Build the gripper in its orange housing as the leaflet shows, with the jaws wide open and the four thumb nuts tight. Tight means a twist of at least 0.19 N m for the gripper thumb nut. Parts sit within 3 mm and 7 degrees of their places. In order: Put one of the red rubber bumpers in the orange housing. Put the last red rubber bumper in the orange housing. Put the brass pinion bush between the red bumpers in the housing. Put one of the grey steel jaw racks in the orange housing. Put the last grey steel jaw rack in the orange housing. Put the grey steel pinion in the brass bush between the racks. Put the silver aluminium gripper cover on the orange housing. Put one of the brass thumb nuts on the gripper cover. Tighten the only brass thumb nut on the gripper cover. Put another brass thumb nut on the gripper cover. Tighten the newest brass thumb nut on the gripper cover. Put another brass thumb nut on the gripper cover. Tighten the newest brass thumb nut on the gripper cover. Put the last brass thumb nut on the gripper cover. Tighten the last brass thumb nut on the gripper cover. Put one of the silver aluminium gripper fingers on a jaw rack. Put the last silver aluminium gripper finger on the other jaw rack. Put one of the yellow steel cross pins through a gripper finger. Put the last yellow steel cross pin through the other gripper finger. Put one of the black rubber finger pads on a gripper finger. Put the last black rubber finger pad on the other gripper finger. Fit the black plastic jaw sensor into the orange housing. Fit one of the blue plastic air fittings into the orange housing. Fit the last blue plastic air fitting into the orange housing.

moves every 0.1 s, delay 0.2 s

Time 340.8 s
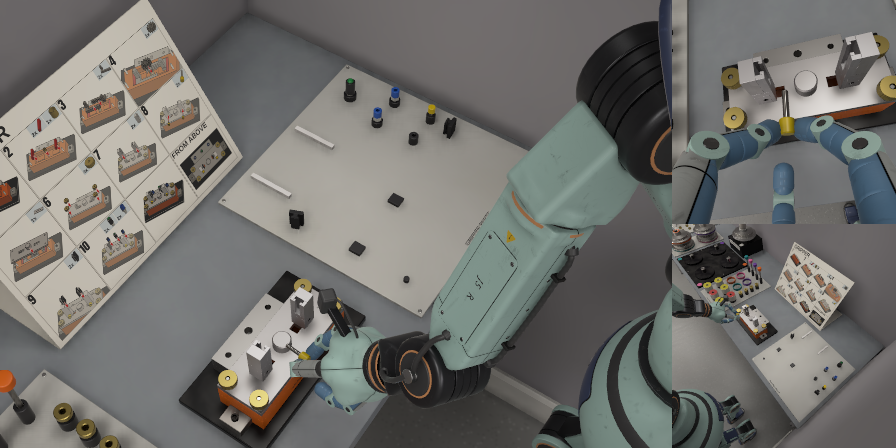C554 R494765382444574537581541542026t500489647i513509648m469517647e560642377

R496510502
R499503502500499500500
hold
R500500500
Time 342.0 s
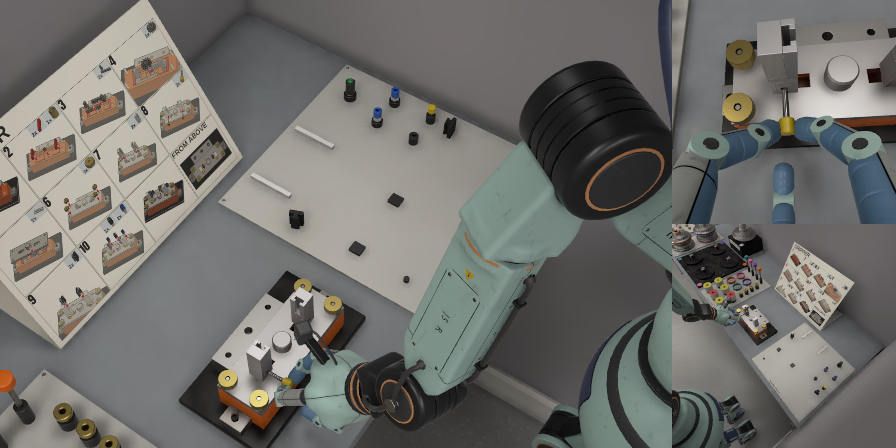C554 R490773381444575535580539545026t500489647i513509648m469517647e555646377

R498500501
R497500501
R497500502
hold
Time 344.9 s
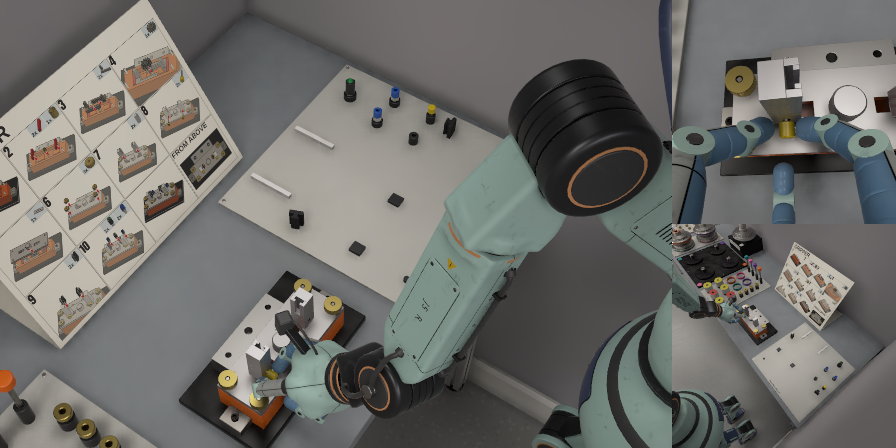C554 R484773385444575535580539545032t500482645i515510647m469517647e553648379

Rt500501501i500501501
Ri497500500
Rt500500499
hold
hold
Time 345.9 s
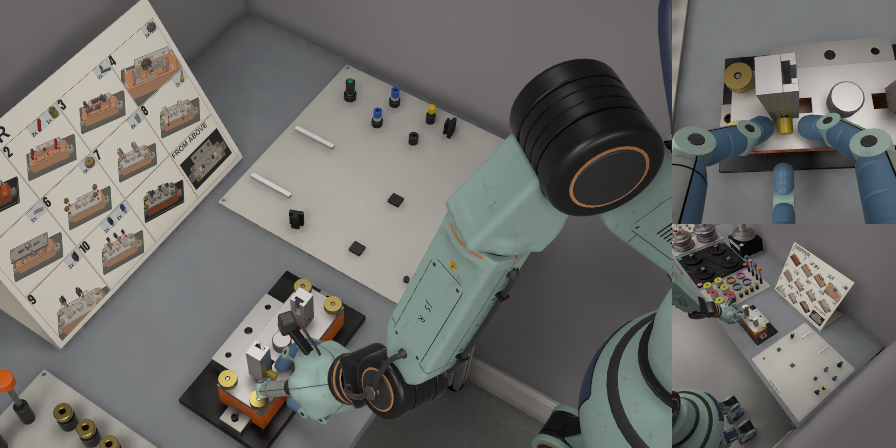C554 R486773384443575534580539545033t500482646i517511648m469517647e554647379

hold
hold
hold
Rt500504501i497498501
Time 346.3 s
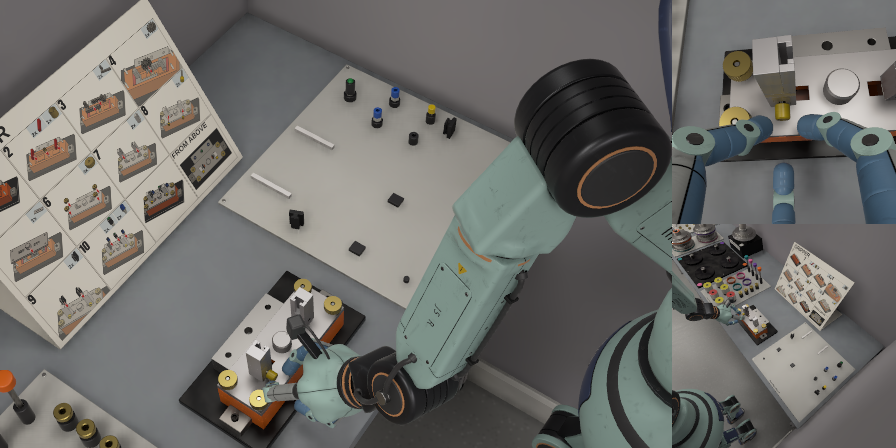C554 R487773383443575535580539545034t500481646i518510647m469517647e554647378

hold
Rt500504501
Rt500504500i497498500
Rt500505500i497498500
Rt500506499i497498500
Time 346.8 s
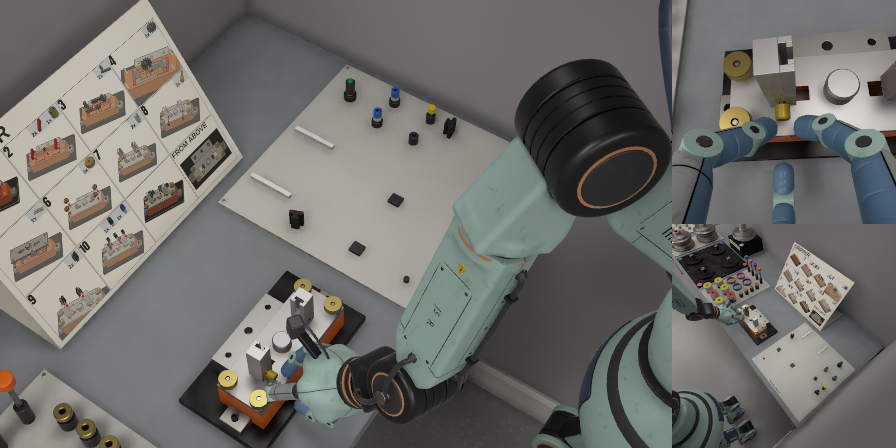C554 R487773383444575535580539545028t500486647i514508648m469517647e554647378

Ri496498500
Ri496497499
Ri495497499
Ri496498499
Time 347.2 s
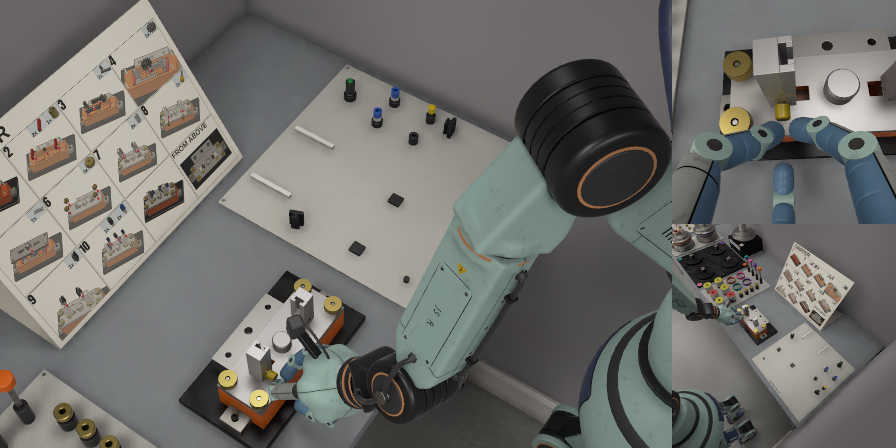C554 R487773383444575535580539545021t500492646i510506648m469517647e554647378

hold
Ri497499498
R500500500i496499498
R499500501
R497499502i499500499
R496499503i500499500
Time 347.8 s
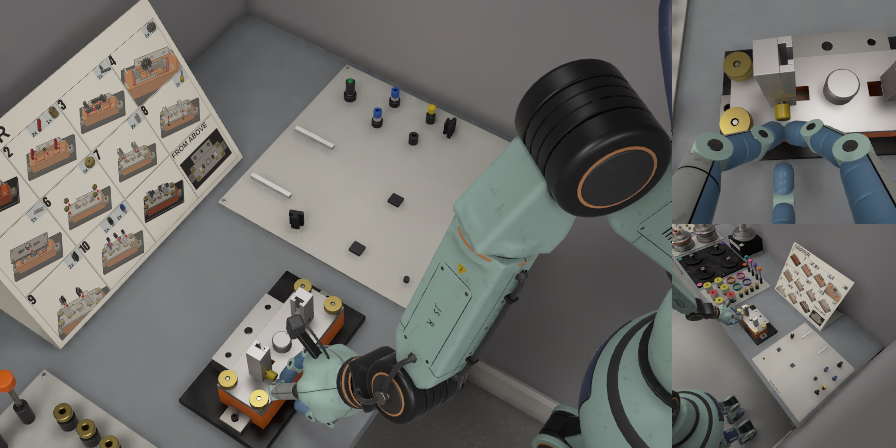C554 R487773384443575535580539545018t500492646i507504646m469517647e555647378

R496500503i500499500
R498500502
hold
Ri501498501
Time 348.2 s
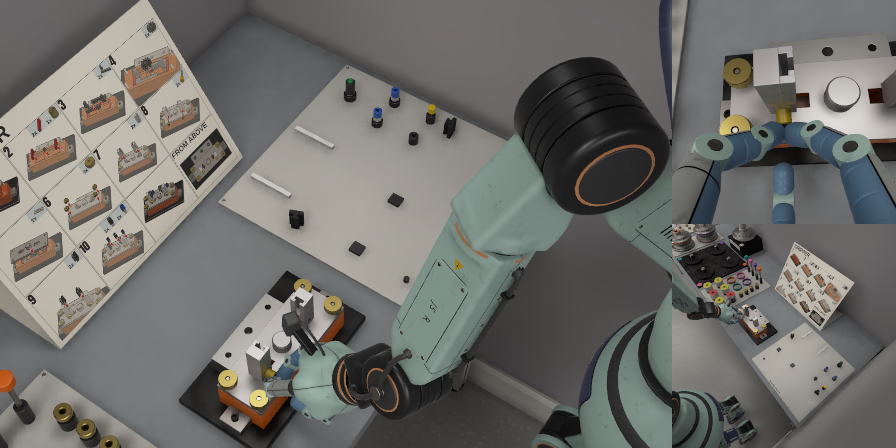C554 R486773384444575534580539545018t500492646i506505646m469517647e554647379

Rt500500501i502498501
R500500501
R504498498t500500499i501499500
R509494495499501501500t500499499i501501499m499501500
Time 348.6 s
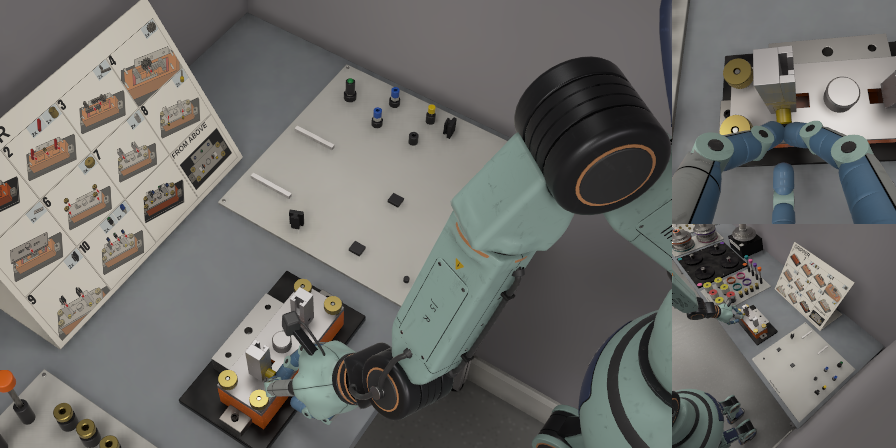C554 R486773384444575534580539545018t500492647i506504647m469517647e554647379

R514487495495506501500t500485499i512508499m493504500
R516480498490513502500t500478500i523514500m483510500
R516472506485520502500t500477501m487508500
R515468514481525502500t500486500m495503499
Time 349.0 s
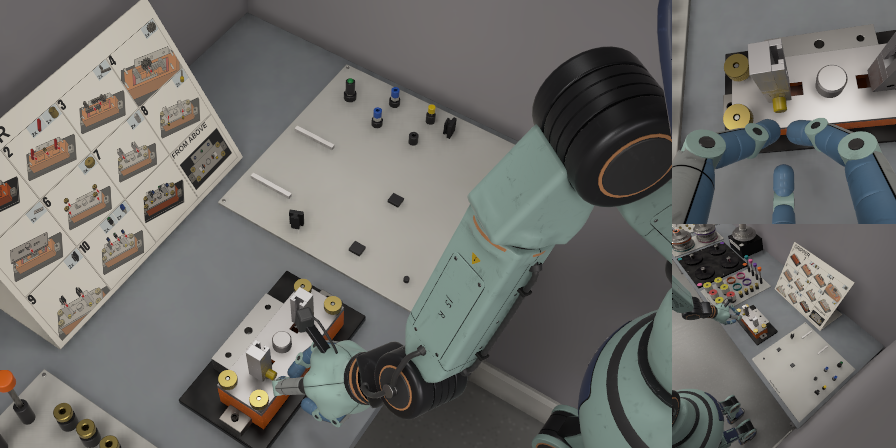C554 R491767383445576534583544534040t500479646i517510646m462521647e561642380

R513474521480528502500t500493500i506503500m503498500
R512483526481530502500m506496500
R511491528482530502500m508496500
R511495528483531502500m508495500
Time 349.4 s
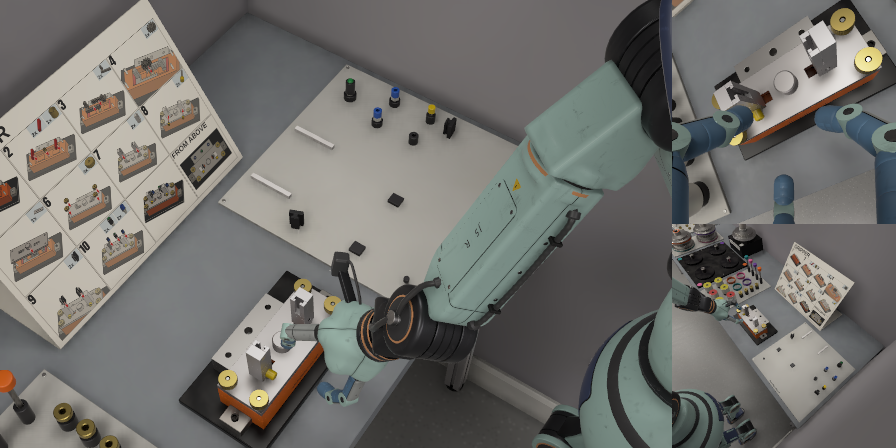C554 R498756391456584531585550485063t500465647i530518647m459523647e574634388

R510498529484532502500m508496500
R510500529485532501500
R510502528487531501500
R510503528488532501500
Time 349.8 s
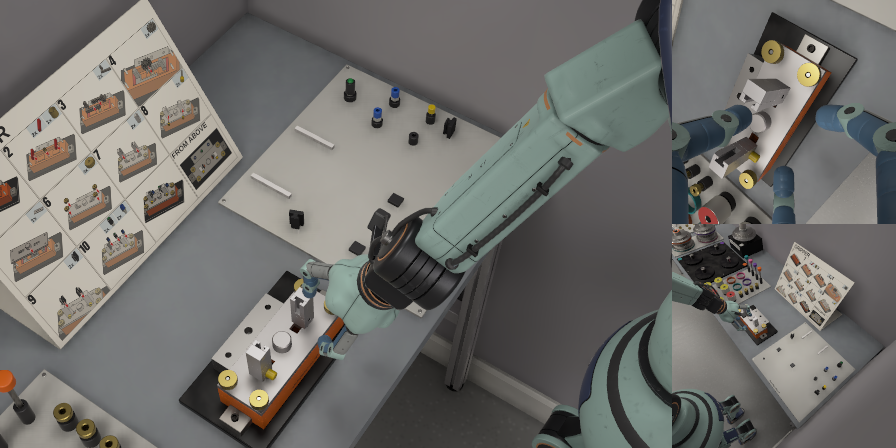C554 R503755403467590528564543437056t500464647i531518647m468519647e579632393

R510503528488533500500
R509503528489533500500
R509504528491534500500
R509503527492534499500
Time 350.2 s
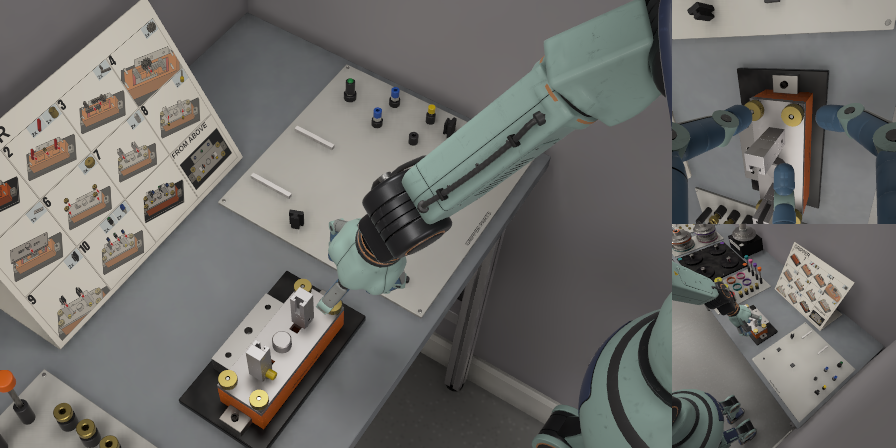C554 R507757415479595524524529407056t500464647i531518647m469518647e578633397

R509503526493534499500
R508503526494534499500
R508504525495534498500
R509504526496535498500
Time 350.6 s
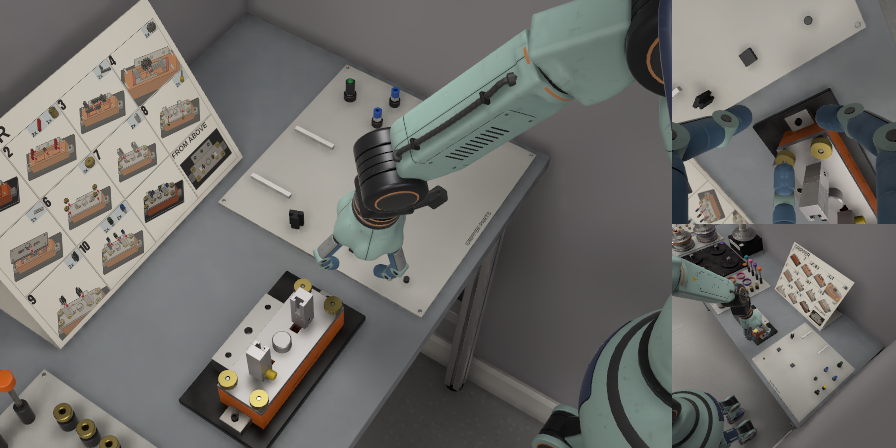C554 R511758427492597521475519405056t500464647i531518647m469518647e575634401

R509504526497535498500
R508503525499534498500
R508503525500534497500
R508503525501535497500
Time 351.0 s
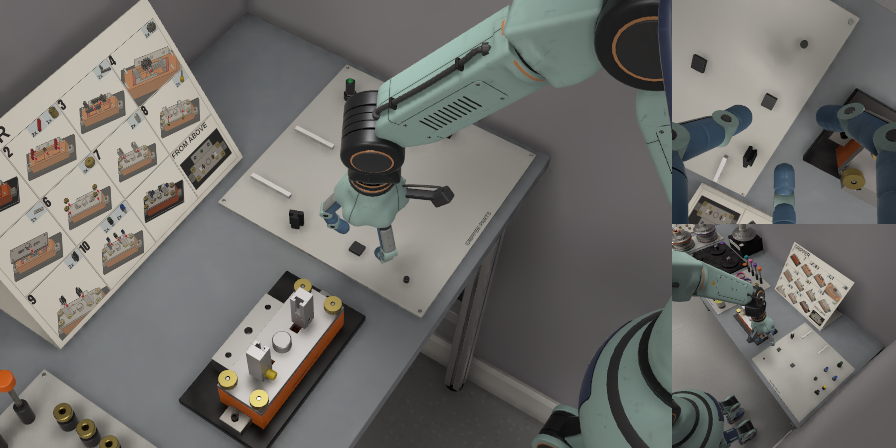C554 R515760438506598517430516430056t500464647i531518647m469518647e571638406

R508503526502535496500
R508504526503534496500
R508504525504534496500
R509503525505534496500
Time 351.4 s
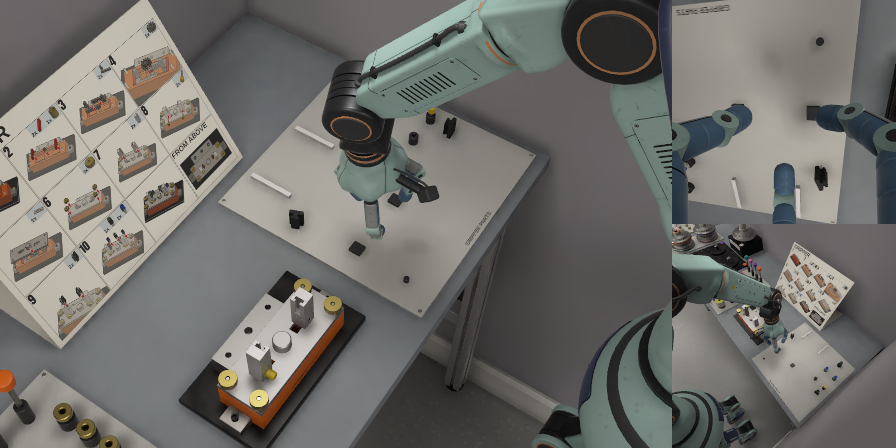C554 R519761449519597513406522475056t500464647i531518647m469518647e566642413

R509503526506534495500
R509504526507534495500
R509504526509533494500
R509504527510532494500
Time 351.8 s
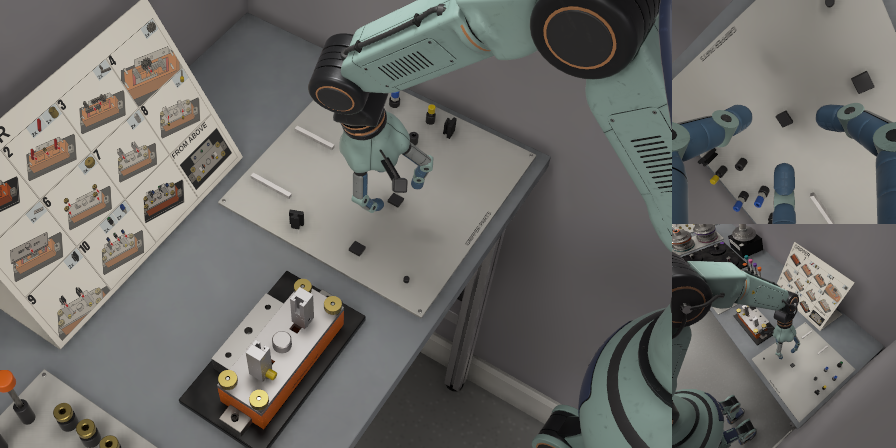C554 R524763460531595508408528528056t500464647i531518647m469518647e561648420

R509504528511533494500
R509504528512532493500
R510505528513532493500
R510505529514532493500
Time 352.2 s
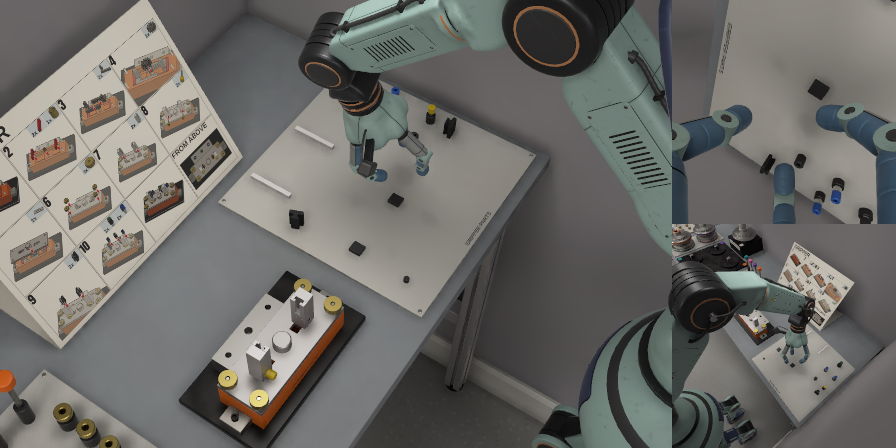C554 R528764472543590504436528571056t500464647i531518647m469518647e557656428

R511504530515531492500
R511505531515530492500
R511505533516529492500
R512505534518528491500
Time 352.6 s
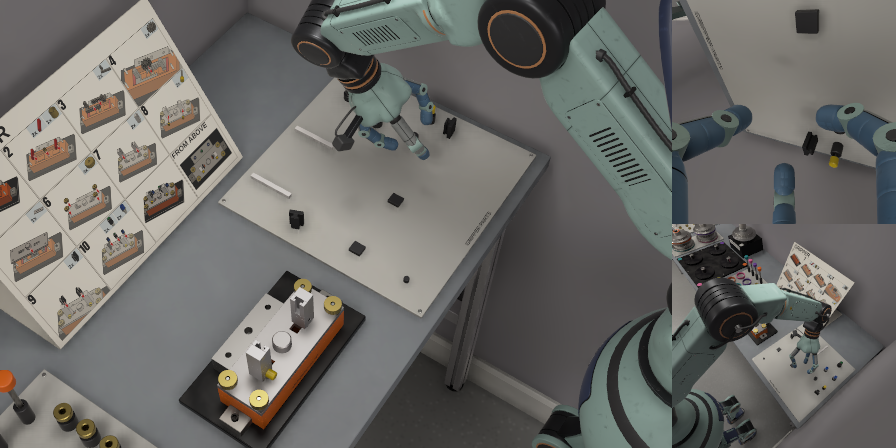C554 R533766485554584500479514597056t500464647i531518647m469518647e554666437

R513506536519528491500
R514507538519527491500
R513509537519525491500
R511512532517522491500
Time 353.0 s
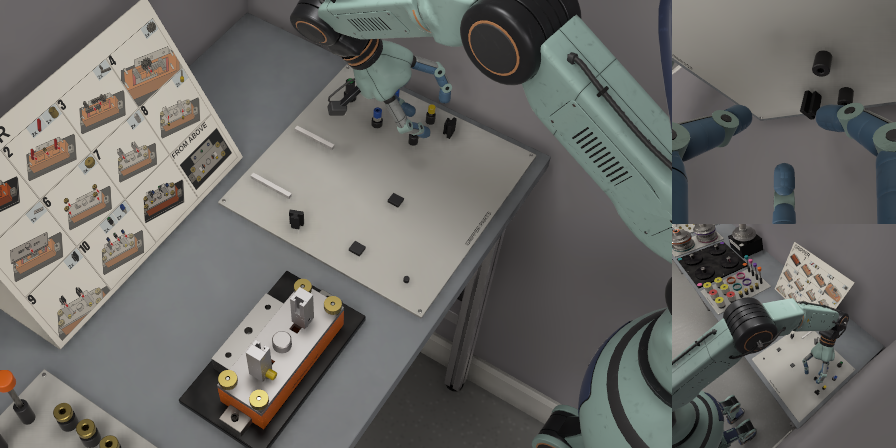C554 R538768498563578497517491598056t500464647i531518647m469518647e552676445

R507515519512514494500
R503516509508507497500
R501509502504503498500
hold
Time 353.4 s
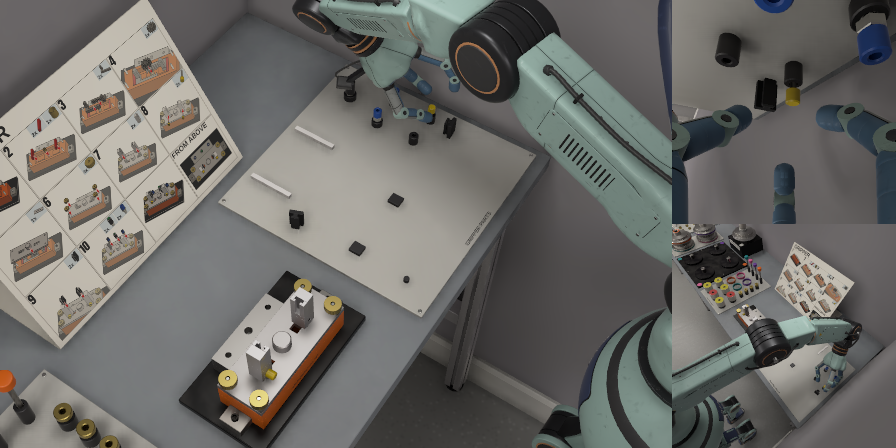C554 R542773510570572494541468585056t500464647i531518647m469518647e552693453

R500501500
hold
hold
R500503501
R500507502
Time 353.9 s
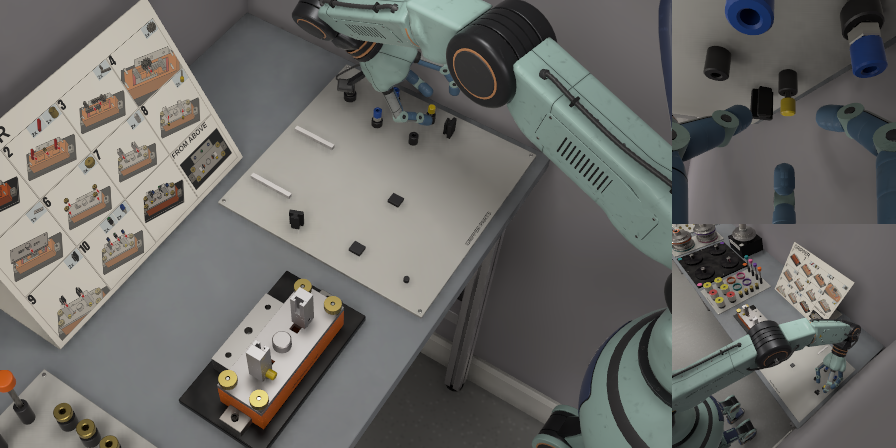C554 R542775510570571494542465584056t500464647i531518647m469518647e551696454

R500509501
R500508500
R500505500
hold
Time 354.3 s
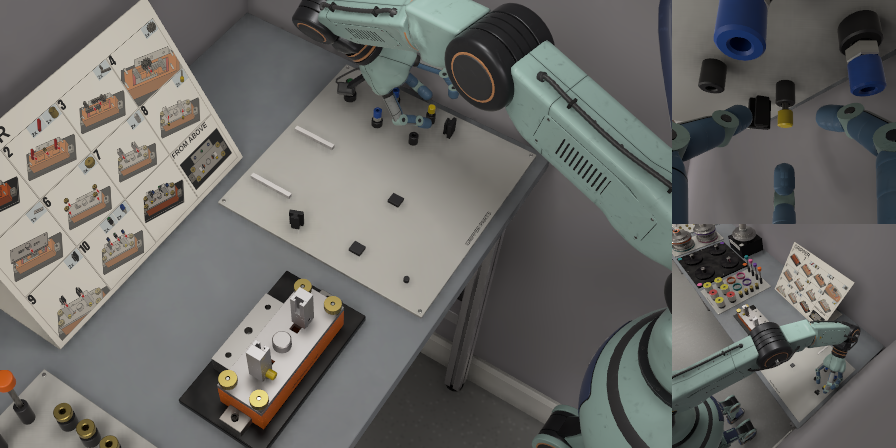C554 R542778510570571494542465584056t500464647i531518647m469518647e551698455

hold
Rt500506501i495497500
Rt500504502i497498501
Rt500504502i497498501
Rt500504502i497498501
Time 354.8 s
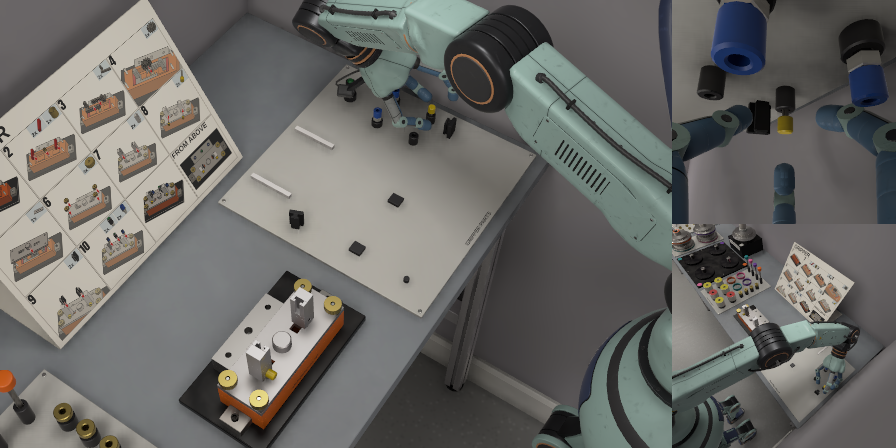C554 R542778510570571494542465584054t500466647i530518647m469518647e551698455

Rt500505501i497498501
Rt500506500i497498501
Rt500508499i497498501
Rt500508499i496498501
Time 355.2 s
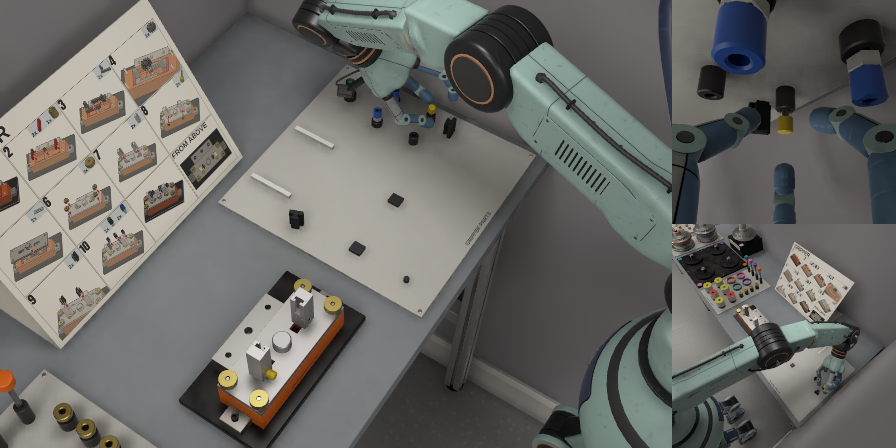C554 R542778510570571494542465584046t500473649i526515648m469518647e551698455

Rt500508499i496497500
Rt500508498i495497499
Rt500507498i494497499
Ri494497499
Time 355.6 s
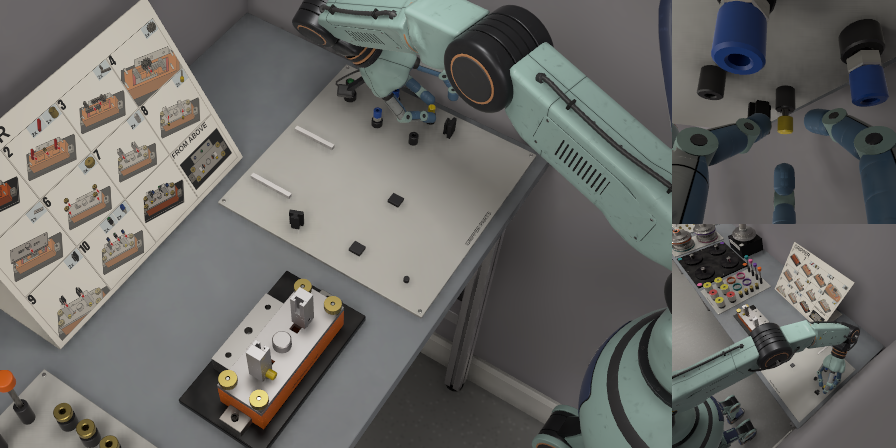C554 R542778510570571494542465584036t500482648i521512649m469518647e551698455

Ri495497499
Ri494497499
Rt500501500i494497498
Rt500502500i494496498
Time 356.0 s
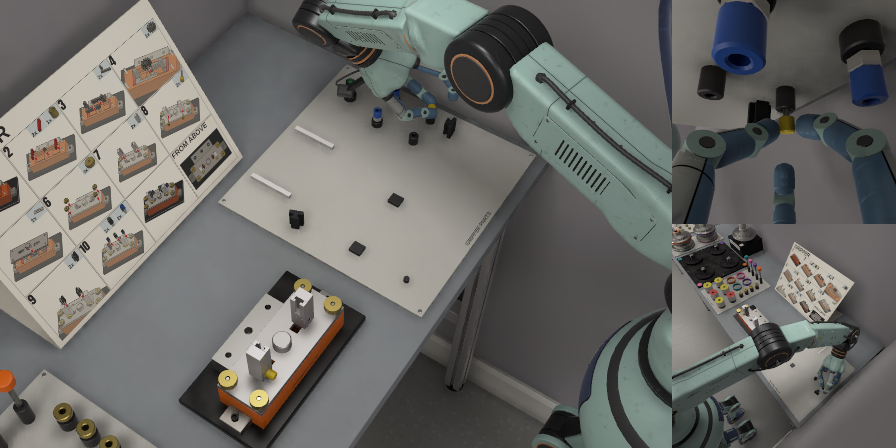C554 R542778510570571494542465584028t500488647i515509648m469518647e551698455

Rt500503500
Rt500504499i496496498
Rt500505498
Rt500505497
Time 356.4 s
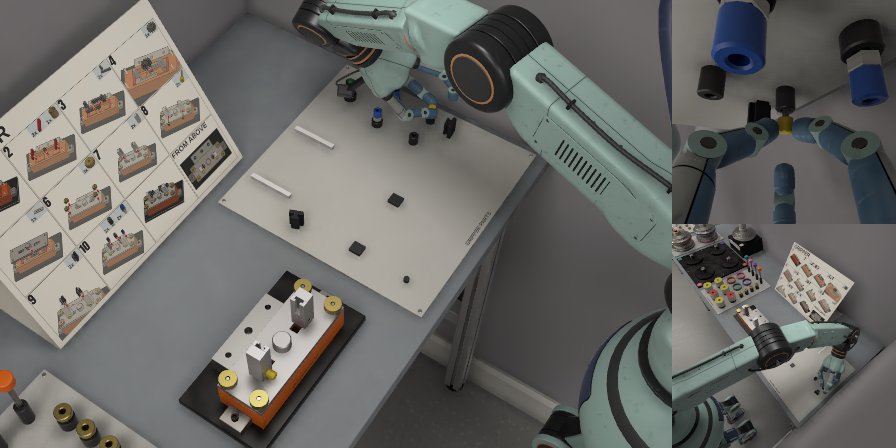C554 R542778510570571494542465584026t500487648i512508648m469518647e551698455

R500499500t500505496
R500494500
R500487500
R500483499499499500500
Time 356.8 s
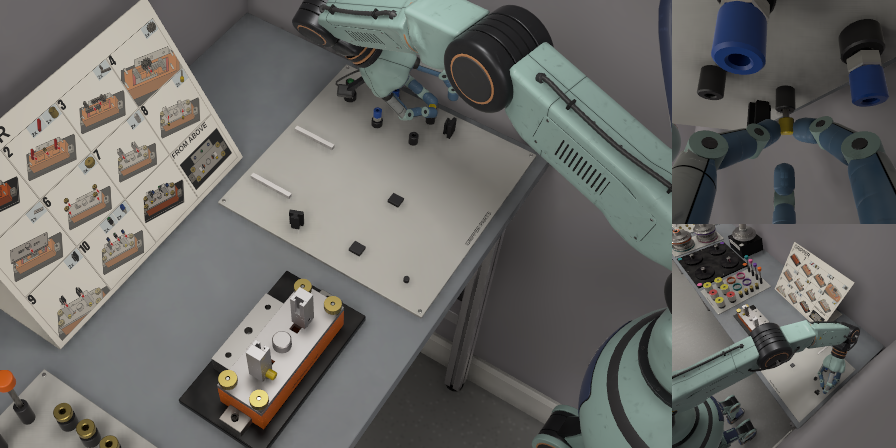C554 R542778510570571494542465584026t500489646i512509648m469518647e551698455

R500482498498497501500
R498481495493492503500
R496481489488486505500
R495483481485479507500
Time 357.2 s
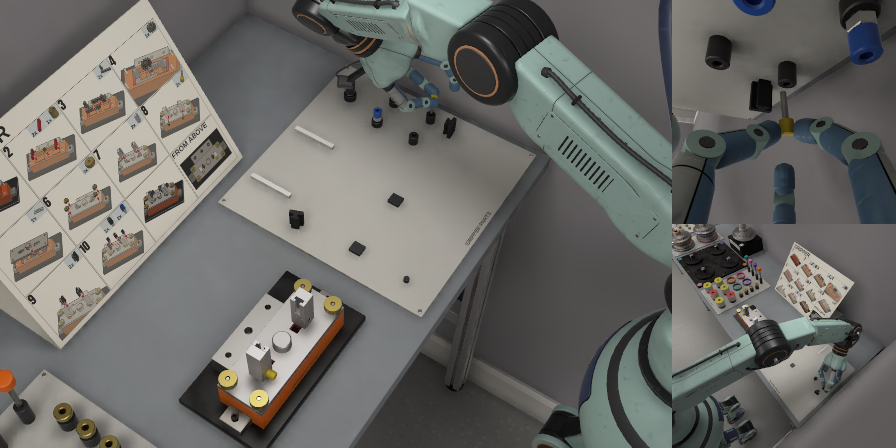C554 R542771510570572495539468586025t500489645i512509648m469518647e552690453

R493485475482475509500
R492488472481473509500
R491492472481471509500
R491494472483471508500
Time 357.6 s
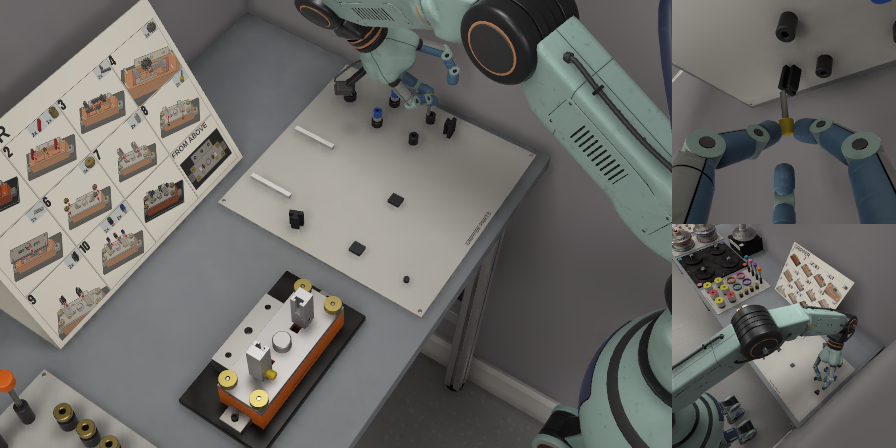C554 R539764501562578498510494599025t500489645i512509648m469518647e554674445

R492496472484470507500
R492496472484469507500
R492496473485469507500
R492497474486469506500
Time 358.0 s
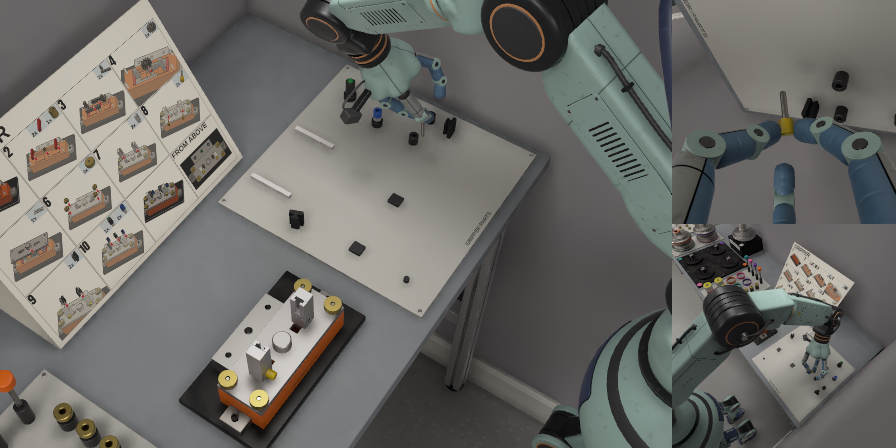C554 R535762489552585504464518592025t500489645i512509648m469518647e557661435

R493497474487468506500
R493496475488467506500
R493496475489467505500
R493497476490467504500
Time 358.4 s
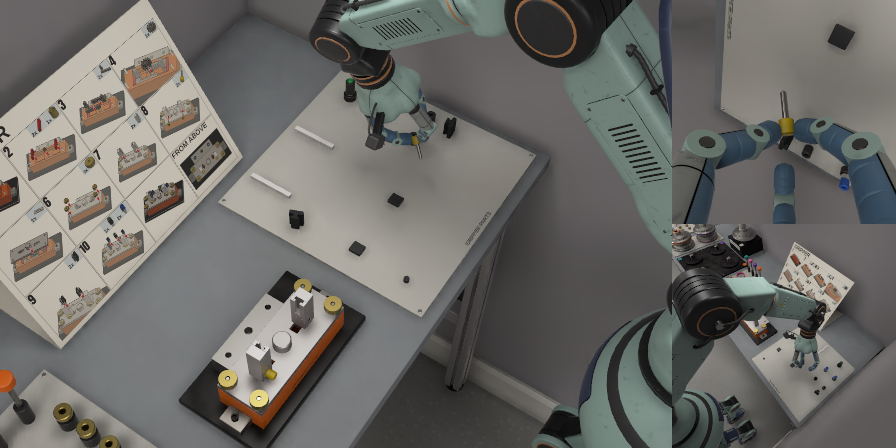C554 R532761479543590508429528565025t500489645i512509648m469518647e560654429

R494498477491466504500
R494498477492465504500
R494497476493465503500
R493497476495465502500
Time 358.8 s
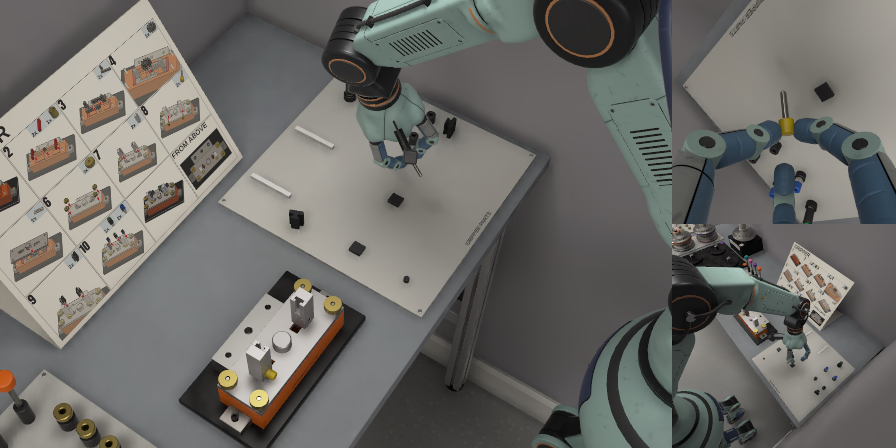C554 R529760467529595513405528510025t500489645i512509648m469518647e566644419

R493497478496466502500
R494497478497465502500
R494497477498465502500
R494497477499464501500
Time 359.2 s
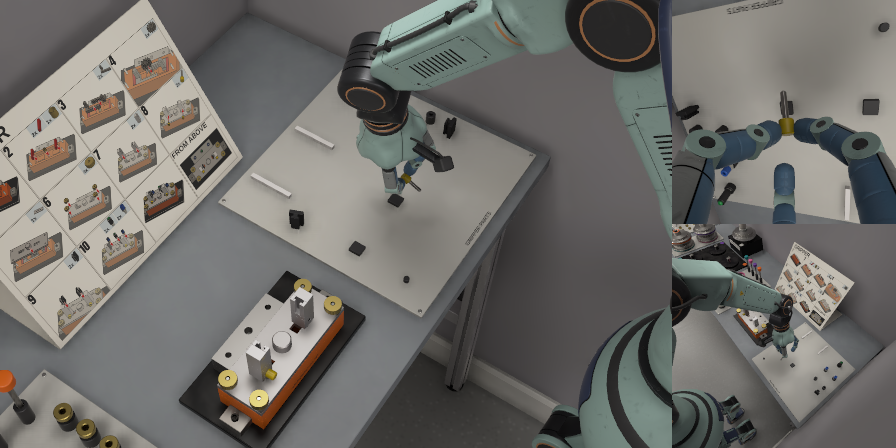C554 R525759457518597519412524459025t500489645i512509648m469518647e571639412

R494498478500465500500
R494498477501465500500
R494498477502465499500
R494497477504465499500
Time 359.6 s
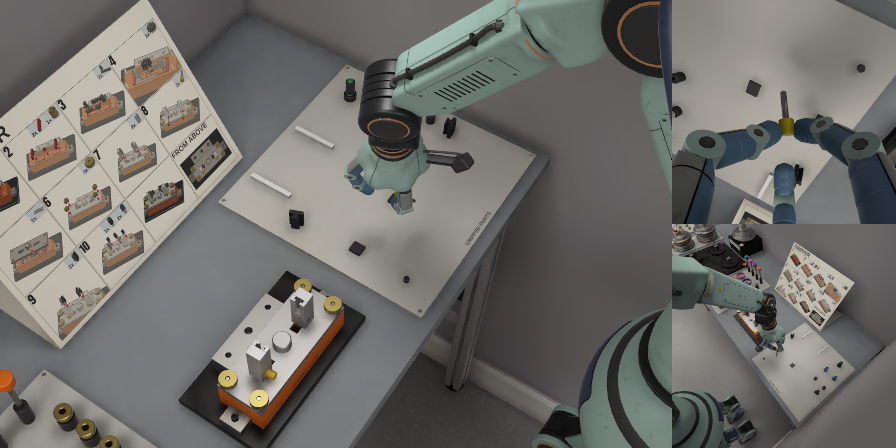C554 R523758447505597524446523419025t500489645i512509648m469518647e577635406

R493497477505466499500
R493498477505466498500
R494498477506466498500
R494498476508465497500
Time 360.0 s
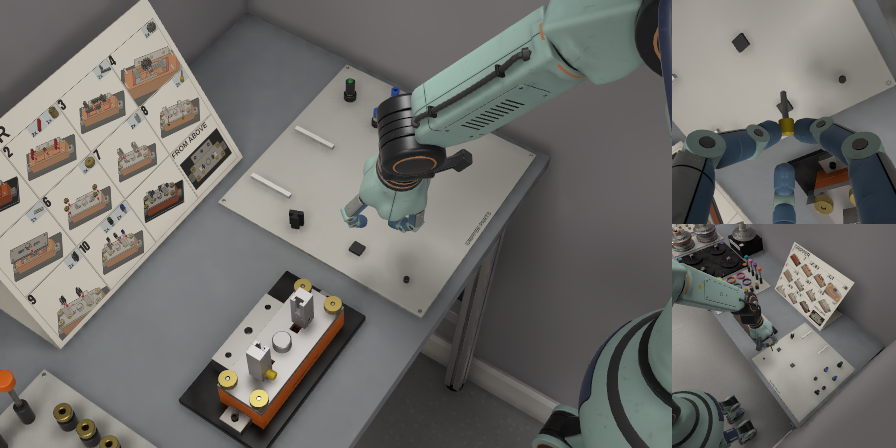C554 R519756437492595529494529404025t500489645i512509648m469518647e581632402

R494497476509466497500
R493498476510467497500
R493499475511467496500
R492499474512467496500
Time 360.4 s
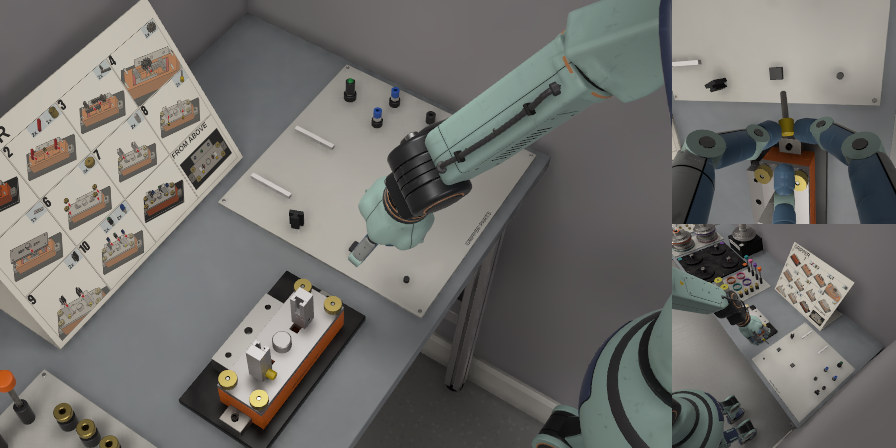C554 R517755429482593533538538415025t500489645i512509648m469518647e583631399

R493500475513468496500
R493502475514469495500
R492503475516469495500
R492506475517470495500
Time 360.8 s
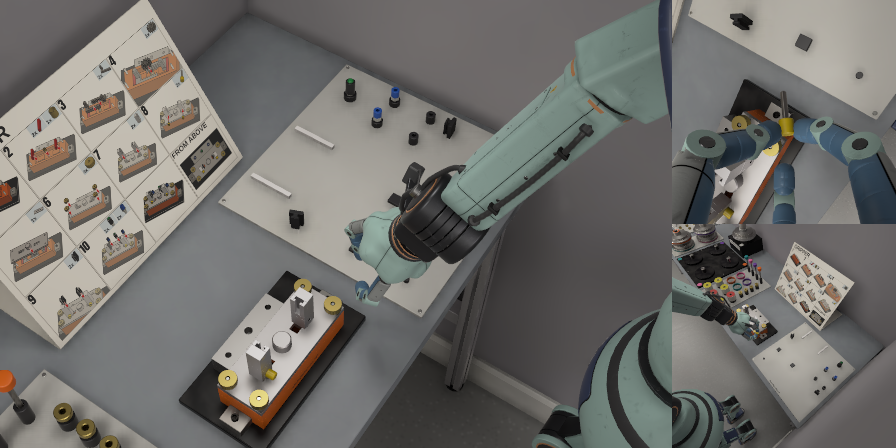C554 R513755416468587538578547458025t500489645i512509648m469518647e584630394

R492509475517470494500
R492516477518471493500
R492522479518472494500
R492527482517475494500
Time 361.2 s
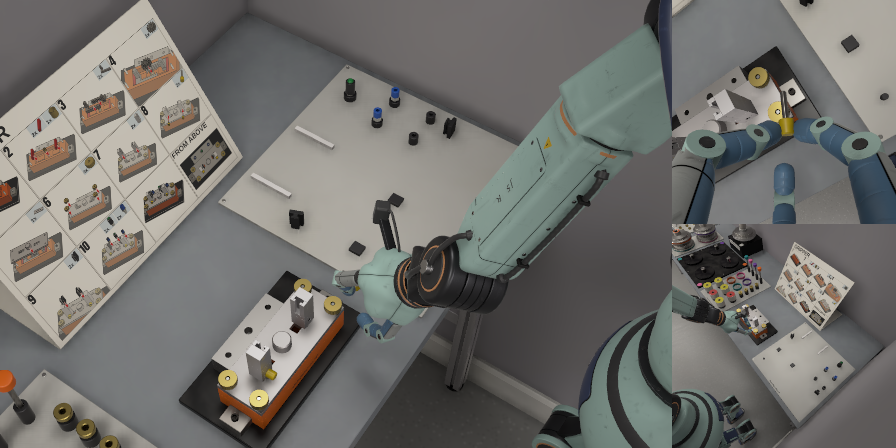C554 R509758406457580542590543510025t500489645i512509648m469518647e576633390

R493528487515479495500
R495519492509487497500
hold
hold
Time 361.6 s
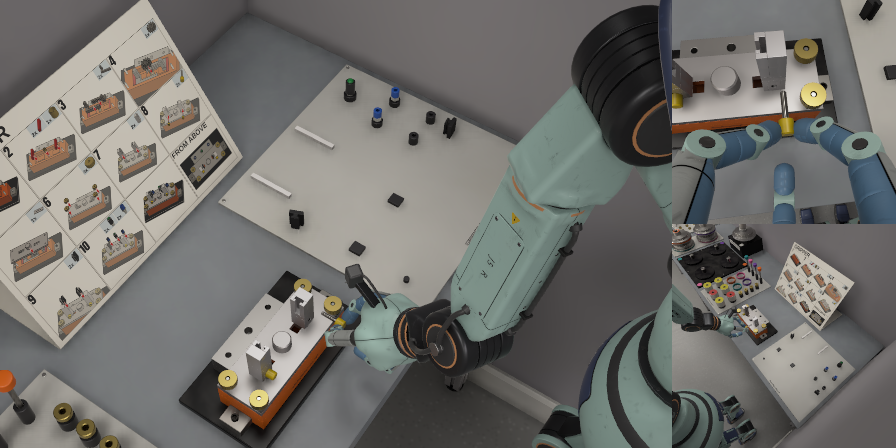C554 R506769399449574544583528549025t500489645i512509648m469518647e562641384

hold
R497506502502498500500
R494511503504496499500
R495509502
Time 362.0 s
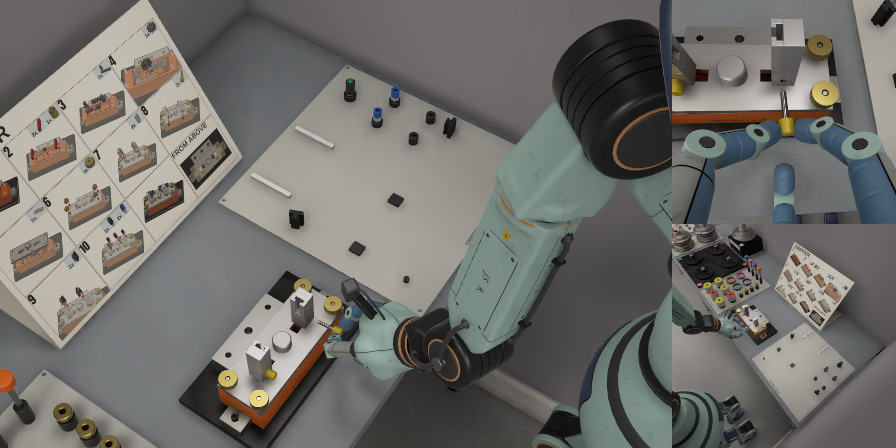C554 R506770399448573544582528551025t500489645i512509648m469518647e561642383

R498503501501499500500
hold
hold
R498499502495506503500
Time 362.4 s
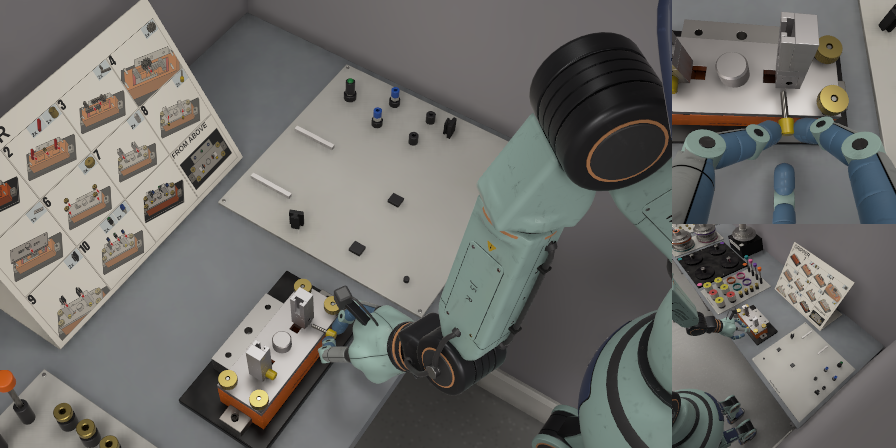C554 R504773399447572545580525554025t500489645i512509648m469518647e558644383

R495499503492510506500
R496500502494508505500
R499500501498503502500
R500500500
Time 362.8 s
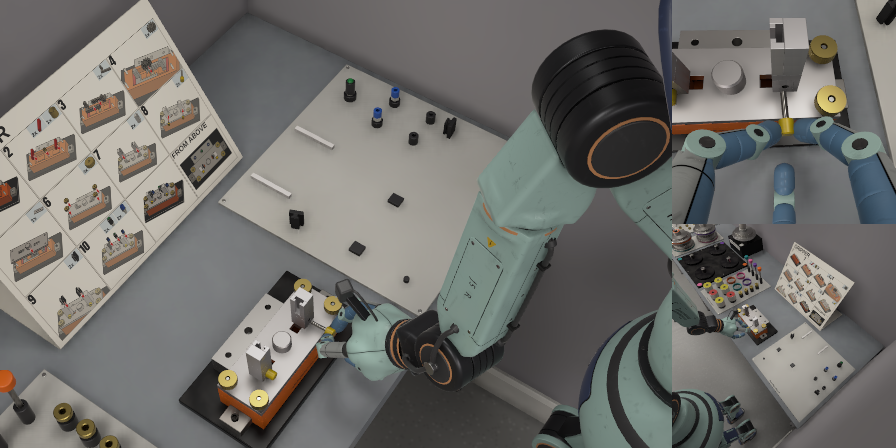C554 R503773400447572544583532547025t500489645i512509648m469518647e558644384

hold
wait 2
R500500500501500501500
R499500501
R498501501
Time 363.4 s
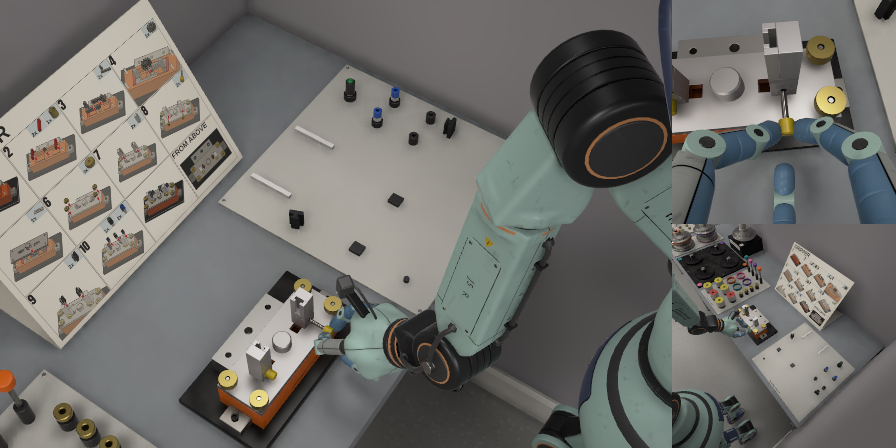C554 R503773400447572545583534544025t500489645i512509648m469518647e557644384

R498501502
R498500502
hold
R500500500
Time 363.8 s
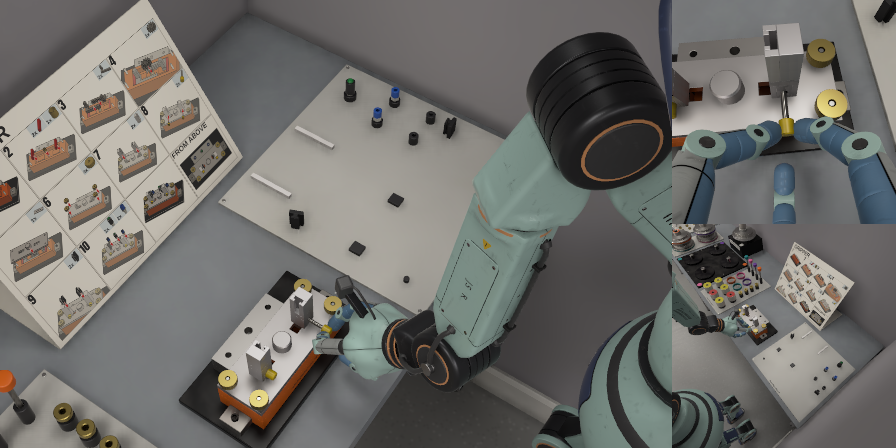C554 R502773401447571545583534544025t500490645i512510648m469518647e557644384

hold
hold
hold
hold
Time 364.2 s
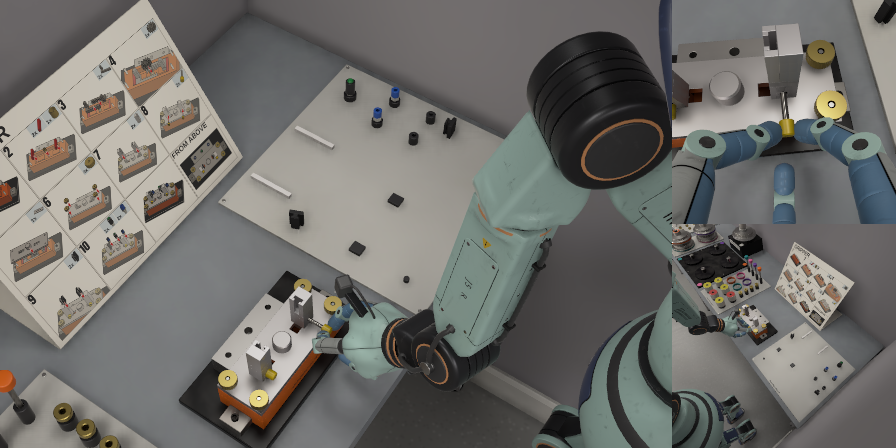C554 R502773401447571545583534544025t500490645i512510648m469518647e557644384

hold
R500500499498501499500
R501500498497502498500
hold
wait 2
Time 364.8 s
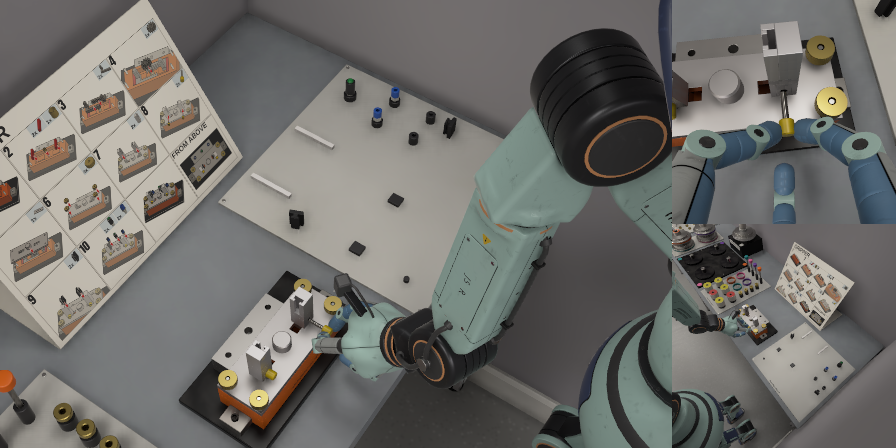C554 R502773400449573544584534542025t500490645i512510648m469518647e558644384

hold
R500500501
R499500502
R498500502500499500500
R498500502
hold
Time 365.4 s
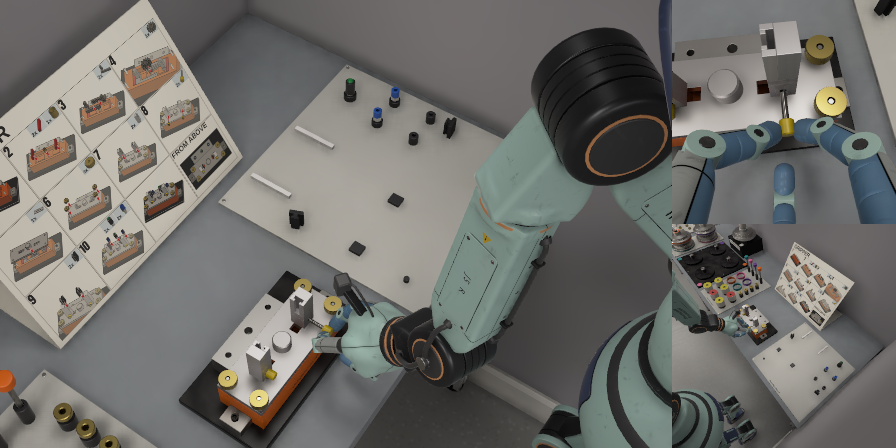C554 R502773401449574544584534542025t500490645i512510648m469518647e558644385

R499500500
hold
hold
hold
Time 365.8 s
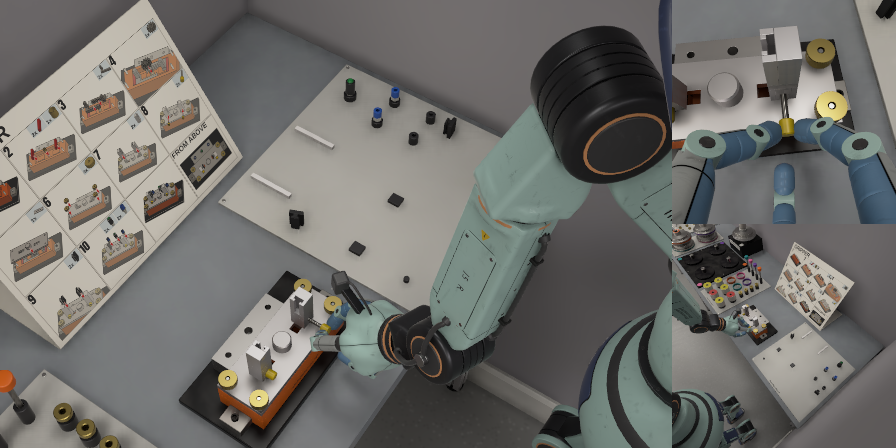C554 R501773401448574544584534542025t500490645i512510648m469518647e558644385

R498500501
R497500503
R496500503
R496500503
